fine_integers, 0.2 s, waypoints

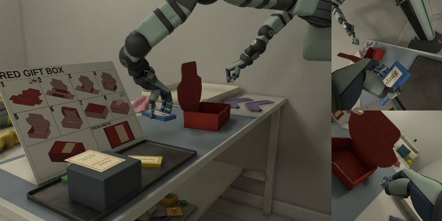R 463 -193 923, -2 17 -99, 96 28 3, 0, tips 29 55 86, 17 35 53, 4 34 54, -8 32 49. L 465 367 901, 1 0 -100, 21 98 0, 47, tips 13 -7 105, 18 -67 106, 3 -66 105, -11 -66 102. Base. Camera -49 1101 1123, 54 -81 -23, -83 -56 1
46277,-19252,92267,-18015,-24212,-1914,0,2905,5454,8585,1743,3521,5331,444,3420,5416,-825,3160,4926,46512,36740,90089,3303,31162,6,4702,1340,-687,10460,1794,-6650,10551,345,-6646,10518,-1066,-6591,10183,0,0,0

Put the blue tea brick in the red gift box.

46319,-19355,92219,-18006,-24198,-1939,0,2930,5477,8563,1721,3531,5377,442,3422,5405,-822,3163,4917,45806,30304,91367,1492,31393,-101,3238,1393,-2475,10272,1774,-5585,10424,354,-6214,10423,-1051,-6342,10142,-5,-11,3
